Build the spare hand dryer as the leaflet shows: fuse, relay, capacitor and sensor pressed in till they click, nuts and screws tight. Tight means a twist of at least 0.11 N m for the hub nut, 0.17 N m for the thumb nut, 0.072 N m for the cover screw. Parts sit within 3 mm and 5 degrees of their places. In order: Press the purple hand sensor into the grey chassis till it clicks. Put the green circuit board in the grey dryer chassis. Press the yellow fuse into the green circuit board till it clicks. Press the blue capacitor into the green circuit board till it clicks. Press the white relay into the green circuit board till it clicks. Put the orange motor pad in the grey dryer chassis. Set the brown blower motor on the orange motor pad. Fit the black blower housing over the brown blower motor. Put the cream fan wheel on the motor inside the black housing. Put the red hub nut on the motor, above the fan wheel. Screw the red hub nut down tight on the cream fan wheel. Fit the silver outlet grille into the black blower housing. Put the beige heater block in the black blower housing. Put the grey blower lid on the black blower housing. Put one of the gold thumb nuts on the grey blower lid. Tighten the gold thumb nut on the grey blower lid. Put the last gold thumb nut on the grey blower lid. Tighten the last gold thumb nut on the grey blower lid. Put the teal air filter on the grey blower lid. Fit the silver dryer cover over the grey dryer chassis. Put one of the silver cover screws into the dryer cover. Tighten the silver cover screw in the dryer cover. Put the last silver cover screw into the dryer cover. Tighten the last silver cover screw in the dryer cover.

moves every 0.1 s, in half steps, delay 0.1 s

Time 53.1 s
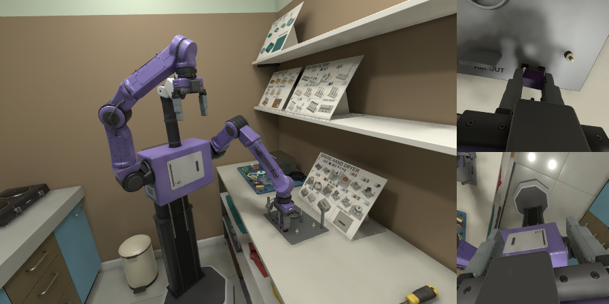C517 R468522438501600500428500430094e398513443 L555661461501600501534500406030e508543492

L500466500
L498474501
hold
hold
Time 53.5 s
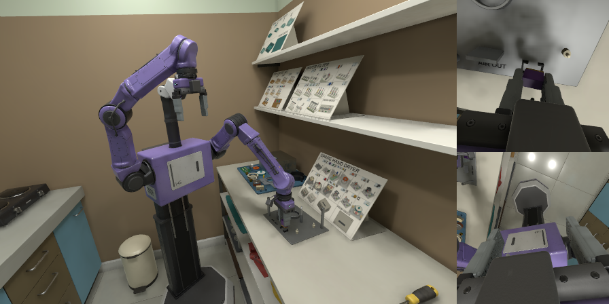C517 R468522438501600500428500430094e398513443 L555656461501600501534500406030e506541493

hold
hold
hold
L500512500
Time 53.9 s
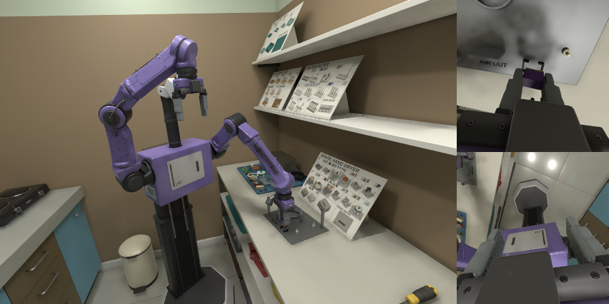C517 R468522438500600500428500430094e398513443 L555656461501600501534500406030e506540494

L500524500
L500532500
L500534500
L500530500
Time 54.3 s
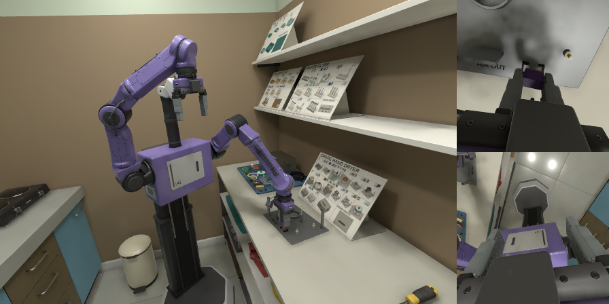C517 R468522438501600500428500430094e398513443 L555660461501600501534501406029e508543492

L500526500
L498522501
hold
hold
